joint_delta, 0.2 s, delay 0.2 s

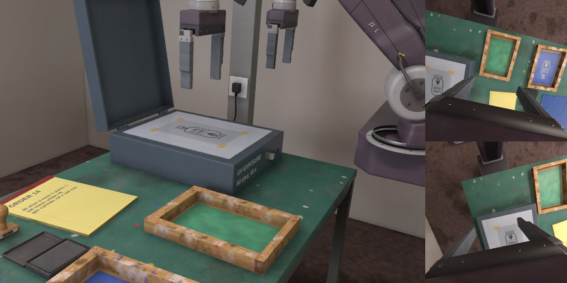R joints -16 24 76 0 79 16, 451 -81 347, 1 0 -100, 0 100 0, 110. L joints 15 32 62 0 87 -15, 479 298 354, 0 0 -100, 0 100 0, 110. Torso joints 705. Camera -15 1116 550, 46 -82 -34, -86 -50 4

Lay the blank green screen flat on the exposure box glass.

R362476650475332650485
